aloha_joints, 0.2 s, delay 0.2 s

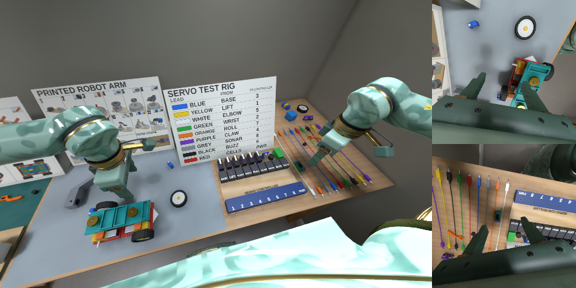R joints -40 82 42 132 -133 110 158, 306 -408 143, 0 0 -100, -38 92 0, 71. L joints 95 46 -96 128 -131 109 -43, 361 182 139, 0 9 -100, -100 1 0, 76. Torso joints 354. Base. Camera 133 -18 534, 60 -15 -78, -24 -97 0
[1.654, 0.796, -1.684, 2.242, -2.292, 1.908, -0.746, 0.69, -0.697, 1.426, 0.739, 2.299, -2.315, 1.927, 2.751, 0.65, 0.354, 0.000, 0.000, 0.000]

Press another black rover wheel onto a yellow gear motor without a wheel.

[1.565, 0.824, -1.593, 2.182, -2.008, 1.640, -1.315, 0.69, -0.697, 1.426, 0.739, 2.298, -2.315, 1.926, 2.751, 0.65, 0.354, 0.000, 0.000, 0.000]
